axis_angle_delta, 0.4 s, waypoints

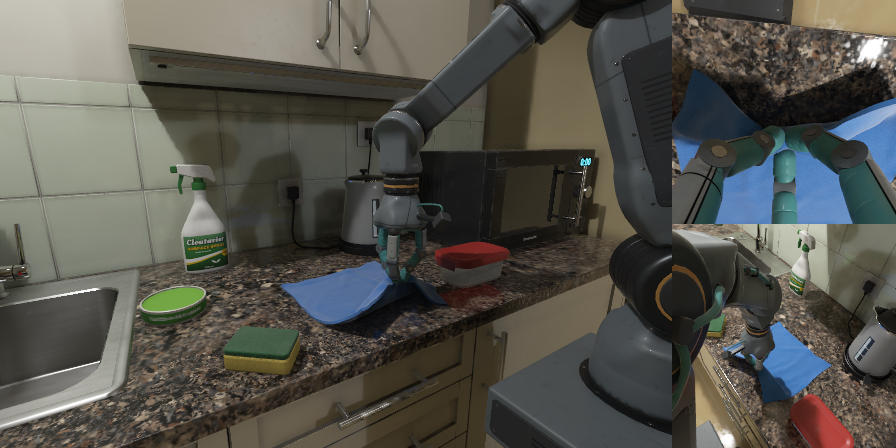R 362 216 73, -1 0 -100, 42 91 0, 3, tips 0 -8 148, 7 5 147, -10 7 145. Camera -73 582 297, 86 -47 -22, -48 -88 -2

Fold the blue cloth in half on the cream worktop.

position: 6.7 0.6 3.3; rotation: -0.80 -0.60 -0.02 0.1; gripper: 3.5; thumb: 0.0 3.0 -2.1; index: -3.4 -2.1 -3.2; middle: 3.0 -1.8 -2.6
